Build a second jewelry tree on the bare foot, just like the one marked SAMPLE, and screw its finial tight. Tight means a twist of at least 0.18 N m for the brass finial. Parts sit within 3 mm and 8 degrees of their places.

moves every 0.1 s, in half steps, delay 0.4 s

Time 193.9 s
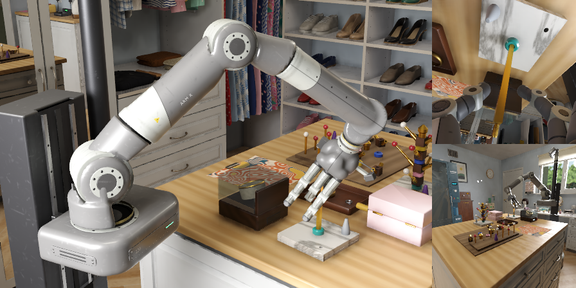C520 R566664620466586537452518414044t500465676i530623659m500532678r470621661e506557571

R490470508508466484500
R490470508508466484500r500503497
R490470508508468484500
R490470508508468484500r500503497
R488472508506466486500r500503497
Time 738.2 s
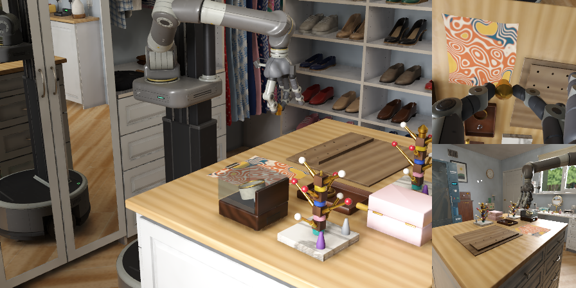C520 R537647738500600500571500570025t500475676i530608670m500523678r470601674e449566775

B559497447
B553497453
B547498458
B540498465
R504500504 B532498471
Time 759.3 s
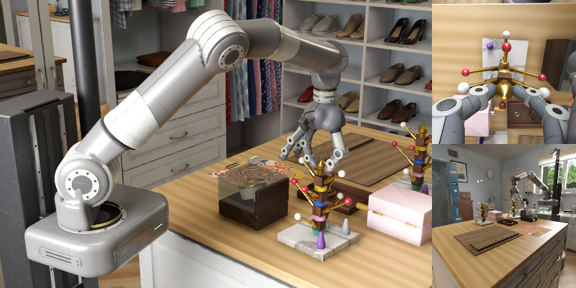C520 R569648619500600500447500585024t500475676i530606671m500523678r470606671e500553553

R500500500500602500500i500496501r500499500e490494512
R500500500500602500500
R500500500500602500500
R500500500500602500500r500498501
R500500500500602500500
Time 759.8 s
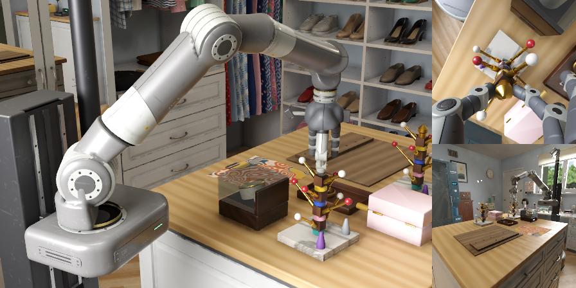C520 R569648619500600500550500587024t500475676i530596675m500523678r470598675e497551557

R500500500500602500500
R500500500500602500500
R500500500500602500500
R500500500500602500500
R500500500500602500500
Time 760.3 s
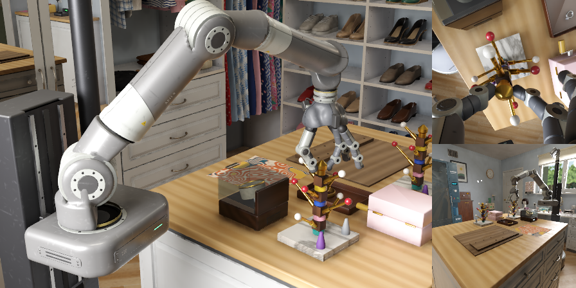C520 R569648619500600500599500516024t500475676i530594676m500523678r470596676e494549562

R500500500500602500500
R500500500500602500500e494498514
R500500500500602500500
R502500500500602500500
R500500500500602500500
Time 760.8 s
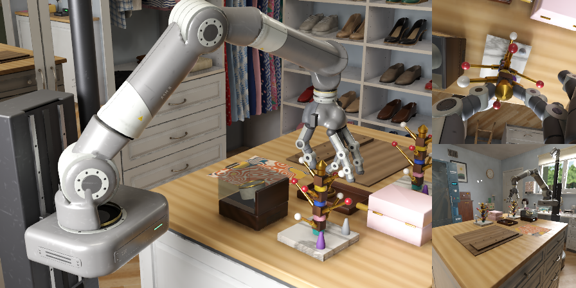C520 R569648619500600500567500426024t500475676i530594676m500523678r470596676e490547568

R500500500500602500500
R502500500500602500500
R500500500500602500500
R500500500500596500500
R500500500500586500500
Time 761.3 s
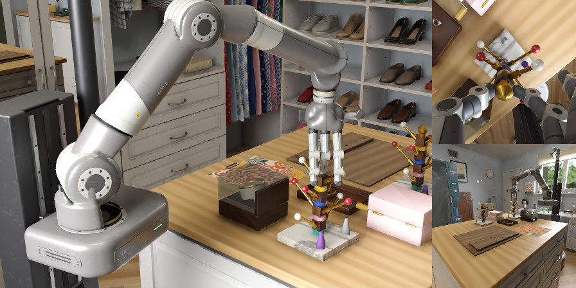C520 R569648619500600501466501406024t500475676i530594676m500523678r470596676e487547572

R500500500500566500500
R500500500500546500500
R500500500500524500500
hold
hold
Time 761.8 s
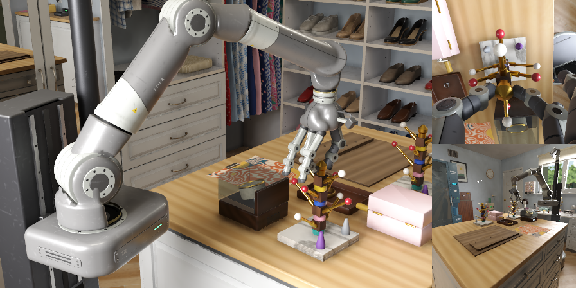C520 R569648619500600501411500454024t500475676i530594676m500523678r470596676e484547578

Rt500510497m500484495r500499500
R500500500500500500500t500504499m500494499r500499500
Rt500499500m500501500r500501500
Rt500498500m500502500r500501500
Rt500497500m500503500
R500500498t500496500m500503500
Ri500502499r500501499
Ri500512494m500502500r500512493
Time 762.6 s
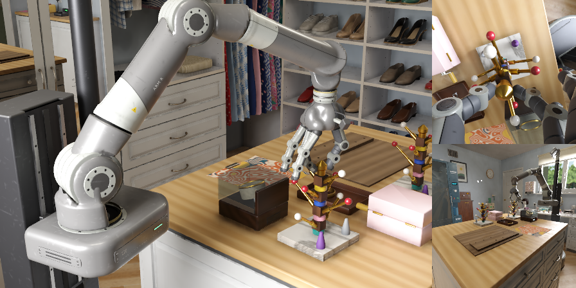C520 R569648619500600501407500464028t500473676i530594676m500525678r470596676e484547578

R500500500i500520489r500520488
Rt500499500r500520487
R500500500500498500500i500518488r500516489
R500500500500484500500r500511491
R500500500500464500500i500509493
R500498498500442500500i500505496r500503497
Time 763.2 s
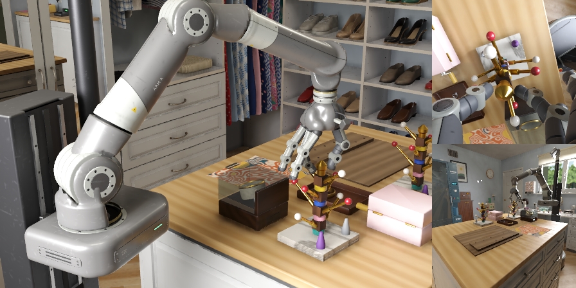C520 R569648619500600501407500464035t500470676i530611667m500528678r470613667e484547578

R500498498500424500500r500505496
R500498500500410500500r500505496
R500500500500402500500r500505496
R500500500500398500500r500501499
R498500500500398500500
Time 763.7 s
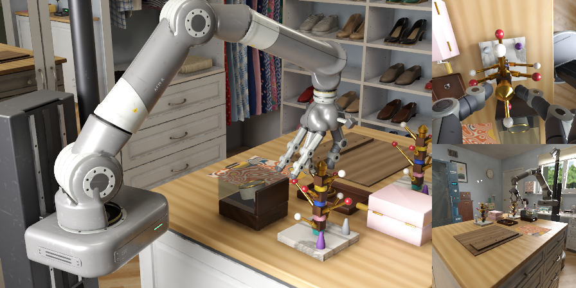C520 R569648619500600500430500428035t500470676i530625657m500528678r470621661e486547576

R498500500500400500500e514502474
R500500500500400500500
R502500498502398500500
R500500500502398502500
R498500500500400500500
